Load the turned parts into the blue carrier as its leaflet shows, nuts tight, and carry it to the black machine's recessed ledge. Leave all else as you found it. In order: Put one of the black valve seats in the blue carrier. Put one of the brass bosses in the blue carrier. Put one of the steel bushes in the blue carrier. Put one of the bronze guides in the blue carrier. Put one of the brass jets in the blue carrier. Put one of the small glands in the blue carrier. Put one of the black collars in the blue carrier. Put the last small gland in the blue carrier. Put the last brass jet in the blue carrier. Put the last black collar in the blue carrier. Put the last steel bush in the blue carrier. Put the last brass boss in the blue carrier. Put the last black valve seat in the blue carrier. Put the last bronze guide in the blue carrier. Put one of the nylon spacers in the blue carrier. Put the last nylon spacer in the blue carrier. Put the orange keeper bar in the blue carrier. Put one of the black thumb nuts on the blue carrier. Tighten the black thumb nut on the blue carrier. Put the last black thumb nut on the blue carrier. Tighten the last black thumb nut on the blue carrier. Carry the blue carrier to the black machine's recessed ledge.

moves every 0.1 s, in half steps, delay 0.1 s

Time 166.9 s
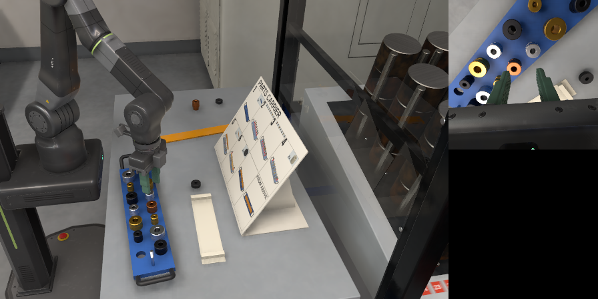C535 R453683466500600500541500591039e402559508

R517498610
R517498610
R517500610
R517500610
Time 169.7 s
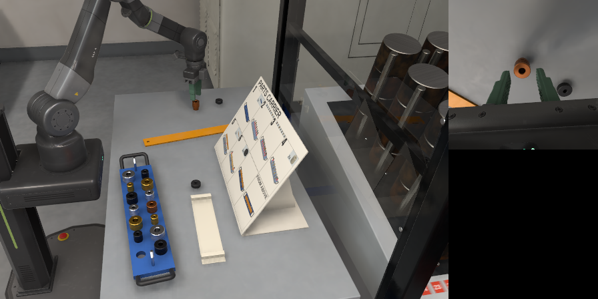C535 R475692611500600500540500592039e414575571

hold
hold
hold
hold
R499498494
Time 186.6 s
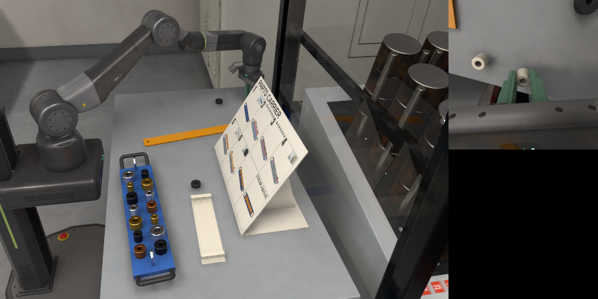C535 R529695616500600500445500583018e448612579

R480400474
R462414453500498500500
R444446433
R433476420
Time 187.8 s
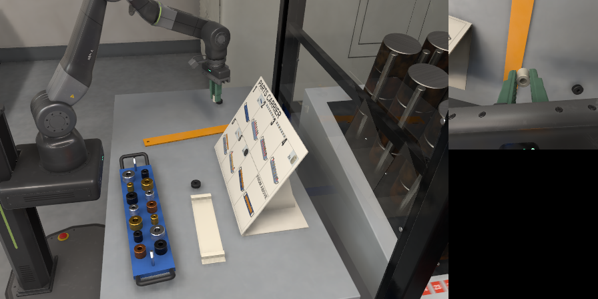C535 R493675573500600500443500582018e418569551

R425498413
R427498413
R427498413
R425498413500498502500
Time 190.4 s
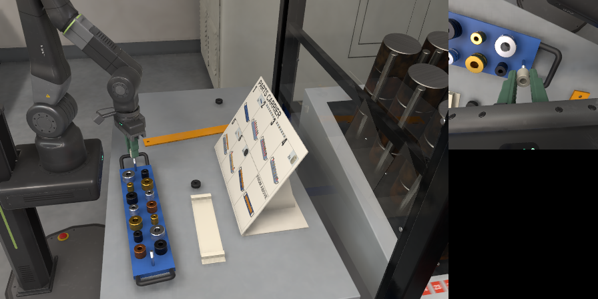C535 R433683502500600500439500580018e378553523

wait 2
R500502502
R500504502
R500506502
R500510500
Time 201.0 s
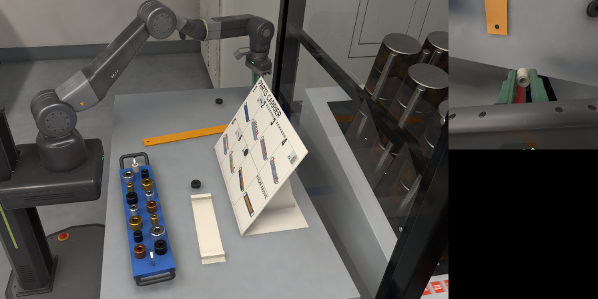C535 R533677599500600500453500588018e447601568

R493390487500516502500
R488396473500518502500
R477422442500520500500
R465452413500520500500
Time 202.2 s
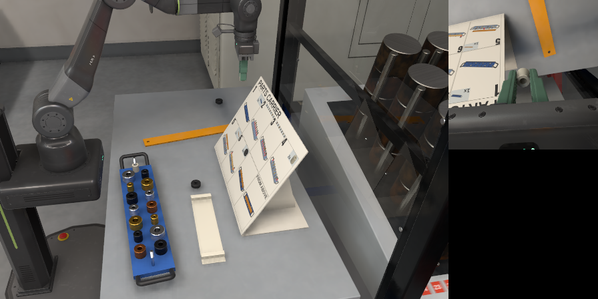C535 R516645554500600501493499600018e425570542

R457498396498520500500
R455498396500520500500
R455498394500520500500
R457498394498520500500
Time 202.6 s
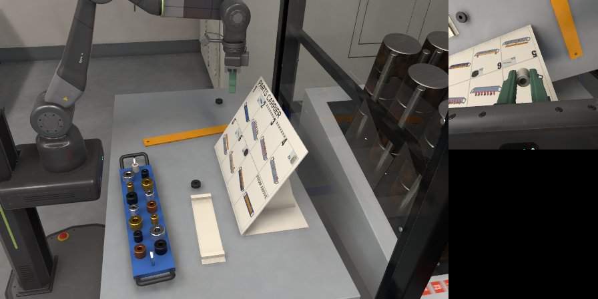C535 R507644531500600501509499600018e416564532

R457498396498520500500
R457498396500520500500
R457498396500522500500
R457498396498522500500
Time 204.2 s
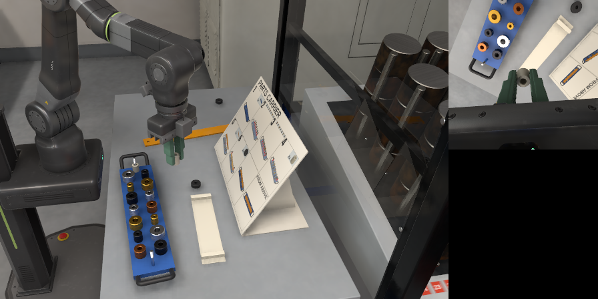C535 R471644440500600500565500576018e405562501

R457506398498520500500
R458516404498520500500
R467548423500520500500
R476578448500520500500
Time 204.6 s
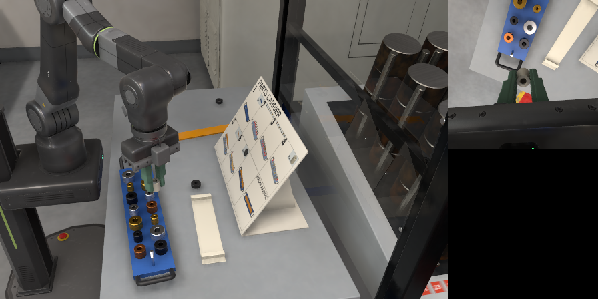C535 R462646418500600500576500565018e407566489

R488600473498520500500
R497606494498520500500
R498600502498512500500
R500588504
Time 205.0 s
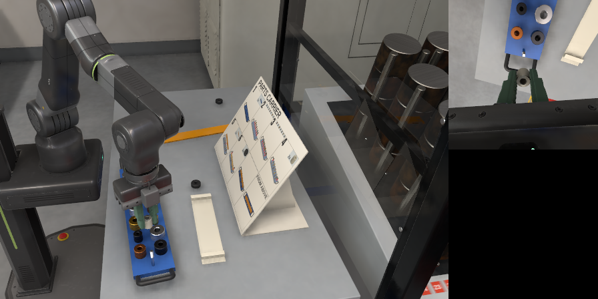C535 R459666410500600500585500553018e412571481

R500568502500502500500
R498550502
R498524502
R498506502
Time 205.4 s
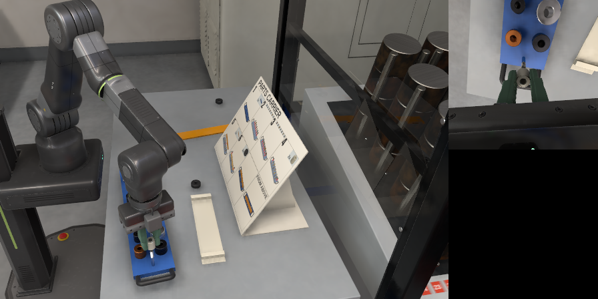C535 R459681410500600500586500551018e416576477

hold
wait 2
R500498504
R499498506
hold
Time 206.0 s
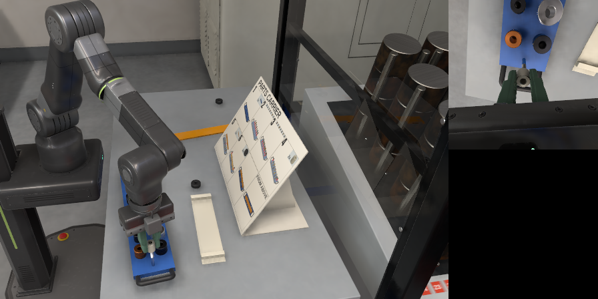C535 R459683410500600500586500551018e416576477

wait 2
R498500502
R498502502
R498506502
R498508502
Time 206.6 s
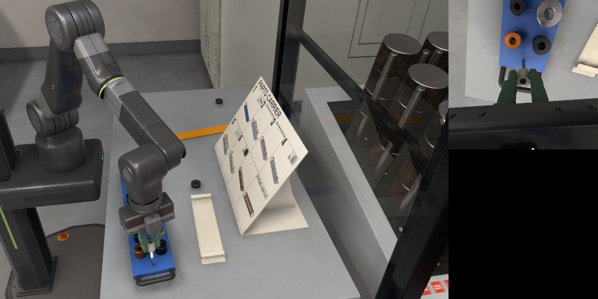C535 R459683411500600500586500551018e416576477

R498510502
R498510502
R500510502
R500508502
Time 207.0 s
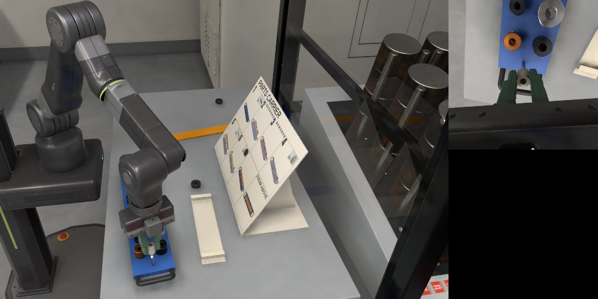C535 R459686411500600500586500551018e417577476

R498508502
R498510502
R498510502
R500510502
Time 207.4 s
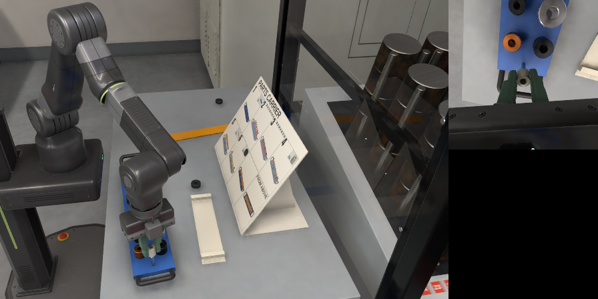C535 R459688411500600500586500551018e418577475

R500508502
R498508502
R498508502
R498510500
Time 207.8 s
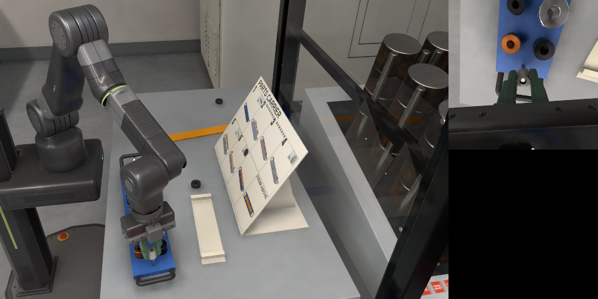C535 R459690411500600500586500551018e418578475

R500510500
R500508502
R498508502
R498510502
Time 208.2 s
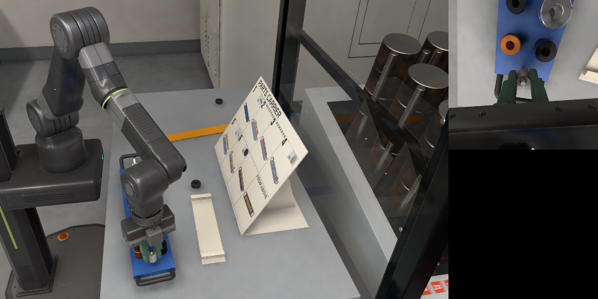C535 R459693411500600500586500551018e419579474

R498510502
R498510502
R498508502
R500508502
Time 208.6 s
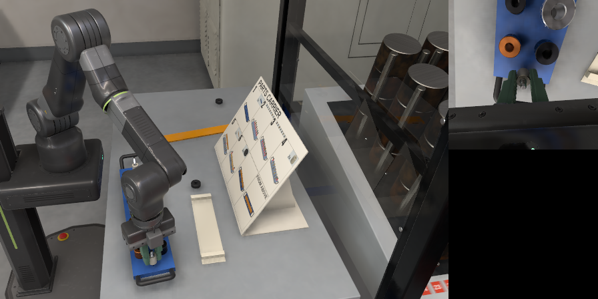C535 R459695411500600500586500551018e420580473

R500508502
R498510502
R498508502
hold
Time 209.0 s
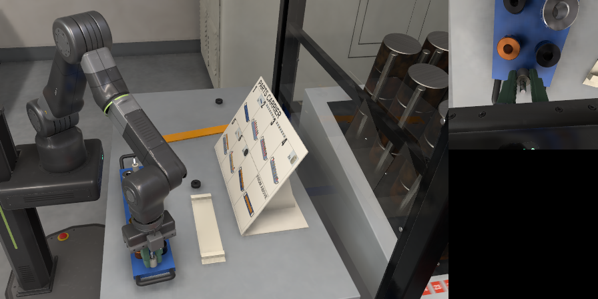C535 R459698411500600500586500551018e421581472

hold
R498500502500500500539
hold
hold
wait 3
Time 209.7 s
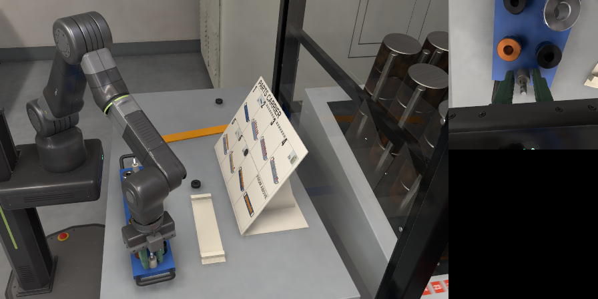C535 R459698411500600500586500551027e421581472

hold
hold
R500484502
R500460502
R502438518498494498500
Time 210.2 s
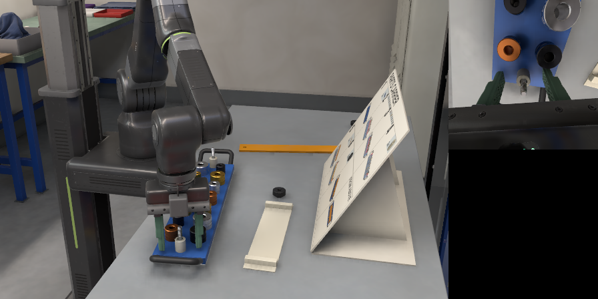C523 R478640463500600501599500513057e468524535

R522430541497486499500
R537444566500480500500
R551470582501476502500
R556492591500474500500
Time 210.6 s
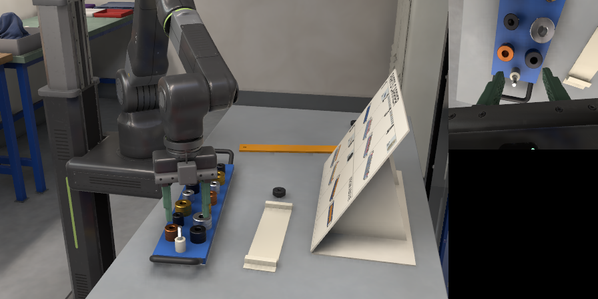C523 R483628471500600499598500521057e467516546

R557498593502472499500
R555498593502472499500
R557498595500474500500
R556498595500474500500
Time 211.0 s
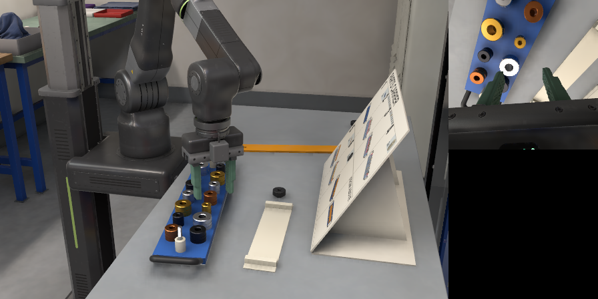C523 R495627490500600500591500541057e470510559

R556498595502474499500
R557500593502474499500
R557500593500472500500
R555498593500472500500
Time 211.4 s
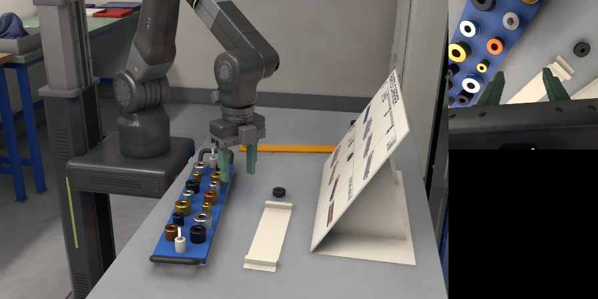C523 R507627511500600500582500558057e473506570

R556498595501474497500
R557498595501474497500
R557498593502474499500
R557498593502474499500
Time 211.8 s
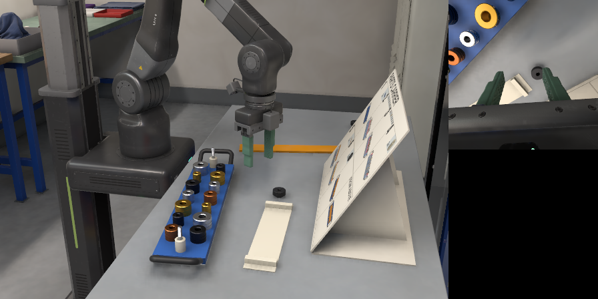C523 R519627531500600500568500573057e475504581

R557500593502472499500
R557500593500472500500
R557500593500474500500
R557498593502474499500
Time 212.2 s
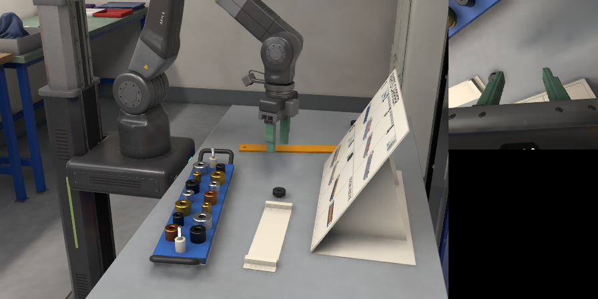C523 R532627551499600499552501585057e478504589

R557498593502474499500
R557500593501474497500
R557500593501472497500
R557500593502472499500
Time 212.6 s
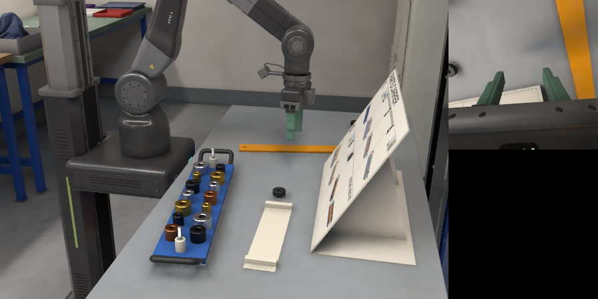C523 R544627571500600499534501594057e482504597

R557502593502474499500
R551516582502476499500
R538538563500478500500
R526548540500484500500
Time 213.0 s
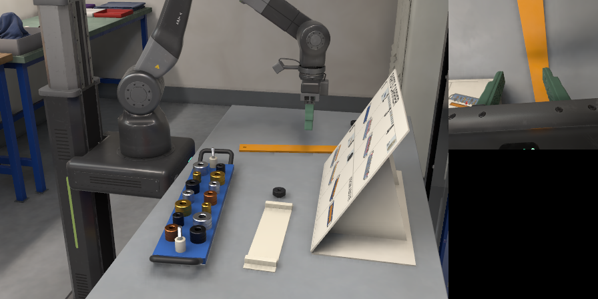C523 R556628590500600500515500599057e489507604

R511546520502492499500
R502532506
hold
hold
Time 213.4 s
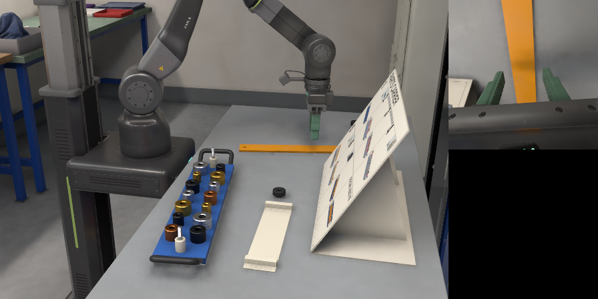C523 R560638596499600500507500600057e497512607

hold
hold
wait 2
R497500497
hold
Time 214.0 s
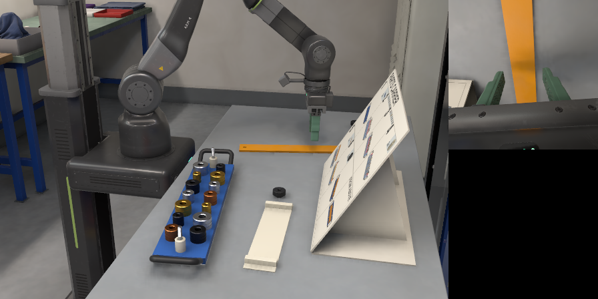C523 R560638596500600500507500600057e497512607

hold
hold
R498514501
R496530501
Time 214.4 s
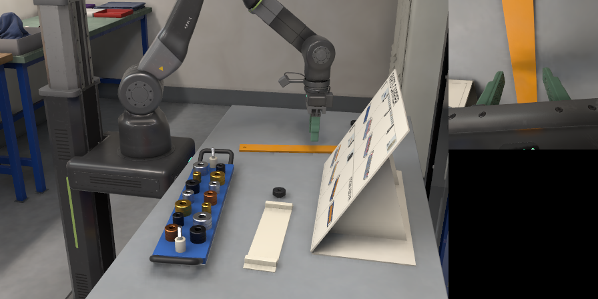C523 R559638595500600500507500600057e497512607

R496538501
R498536501
R500528500
R498520501
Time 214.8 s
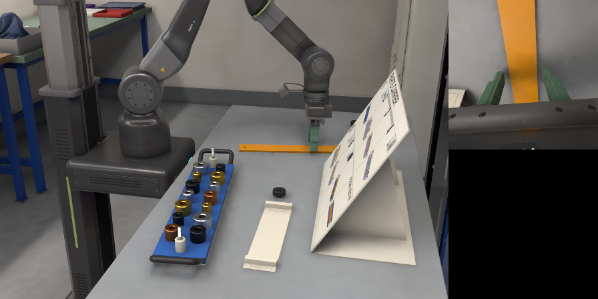C523 R559646596500600500507500600057e502515608

R498510501
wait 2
R497500499500500500460
R497500499500500500460
R497500499500500500460
hold
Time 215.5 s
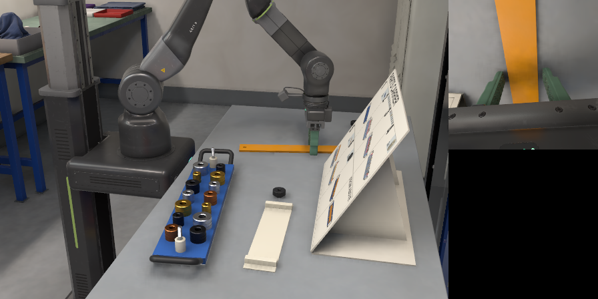C523 R559648596500600500507500600057e504516608

hold
R498500501500500500460
R498494501500500500490
R498474501500500500490
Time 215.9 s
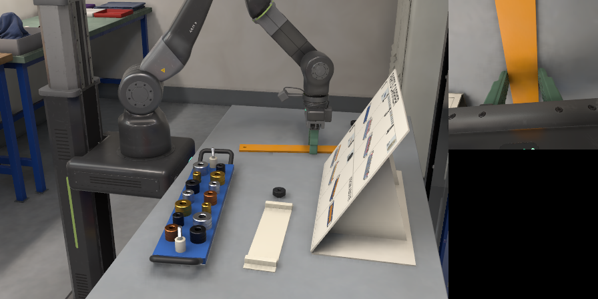C523 R559648596500600500507500600043e504516608

R498446501499500498490
R494416502
R485400505500504500500
R468404513500516500500
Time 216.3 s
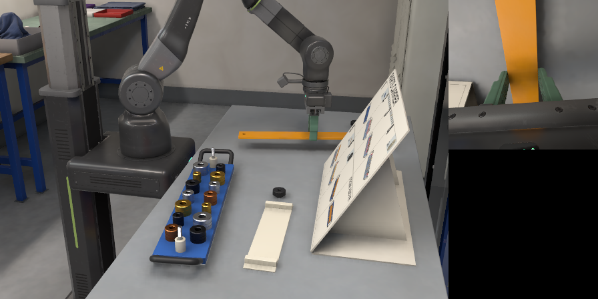C523 R558636596500600500508500600043e497512607

R453422522500530500500
R433446533500536500500
R420466538500536500500
R414482538500536500500
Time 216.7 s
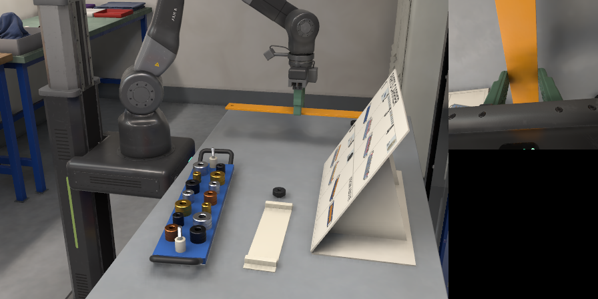C523 R547621602500600499530500595043e479503608

R410492533502538499500
R406496515503538501500
R406498492501536502500
R416498463500536500500
